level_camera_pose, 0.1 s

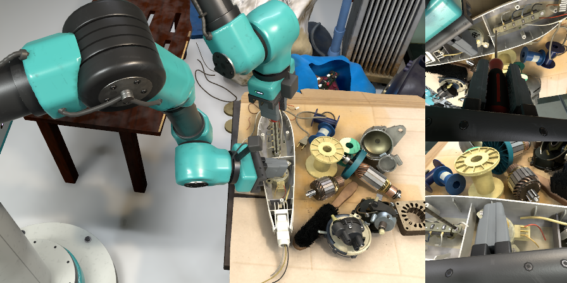R 146 748 541, 96 24 15, 16 -2 -99, 0. L 125 623 601, 15 99 -1, 54 -8 84, 21. Camera 807, 0 77 64, 100 0 0
R536687385596524515516498401000 L531656400515599499554492584021

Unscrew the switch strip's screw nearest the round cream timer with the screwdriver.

R536689385595526515516498401000 L531657400516599499512499599000
